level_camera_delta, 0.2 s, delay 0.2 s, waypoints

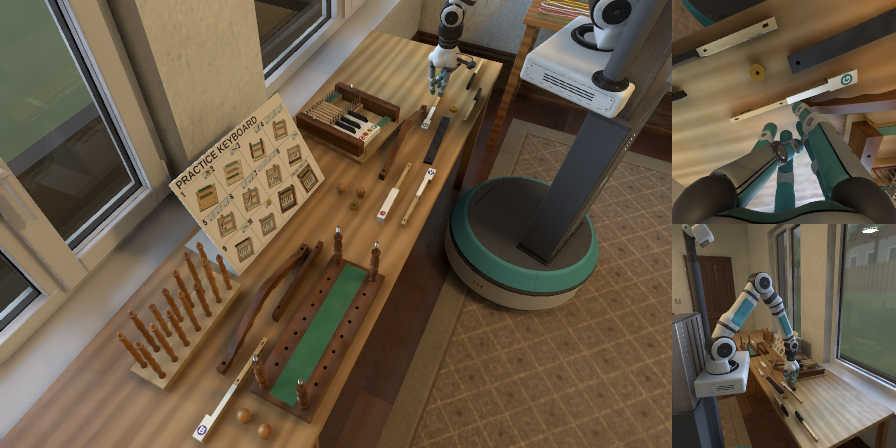R 358 914 1356, 1 100 -3, -99 2 15, 35, tips 0 26 130, 25 -3 155, 14 21 156, -12 22 155, -21 0 154. Base. Camera 1017, 0 77 63, 100 0 0

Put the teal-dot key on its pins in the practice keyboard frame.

R509518521504534501499t500500500i501500501m500499500r500500500l495499501 B500499500
